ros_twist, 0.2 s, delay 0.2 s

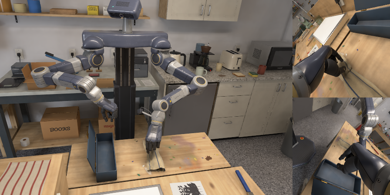R 373 -138 174, 0 -5 -100, 1 100 -5, 5, tips 14 32 124, 15 60 127, 7 44 74, -10 40 66, -22 39 59. L 514 58 60, 1 -2 -100, -89 46 -2, 8, tips 15 -31 124, 15 -63 125, 6 -44 74, -10 -40 66, -21 -39 59. Base. Camera 1336 -169 777, -87 21 -44, 21 98 5

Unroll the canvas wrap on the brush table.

right_twist: {linear: {x: 0.000, y: 0.000, z: 0.000}, angular: {x: 0.00, y: 0.00, z: 0.00}}
right_gripper: {position: 0.005}
right_thumb: {thumb_x: 0.000, thumb_y: 0.000, thumb_z: 0.000}
right_index: {index_x: 0.000, index_y: -0.008, index_z: -0.002}
right_middle: {middle_x: 0.000, middle_y: 0.000, middle_z: 0.000}
right_ring: {ring_x: 0.000, ring_y: 0.000, ring_z: 0.000}
right_little: {little_x: 0.000, little_y: 0.000, little_z: 0.000}
left_twist: {linear: {x: -0.022, y: 0.002, z: -0.010}, angular: {x: 0.02, y: 0.02, z: 0.71}}
left_gripper: {position: 0.010}
left_thumb: {thumb_x: 0.000, thumb_y: 0.000, thumb_z: 0.000}
left_index: {index_x: 0.003, index_y: -0.007, index_z: 0.000}
left_middle: {middle_x: 0.000, middle_y: 0.000, middle_z: 0.000}
left_ring: {ring_x: 0.000, ring_y: 0.000, ring_z: 0.000}
left_little: {little_x: 0.000, little_y: 0.000, little_z: 0.000}
cmd_vel: {linear: {x: 0.000, y: 0.000}, angular: {z: 0.00}}
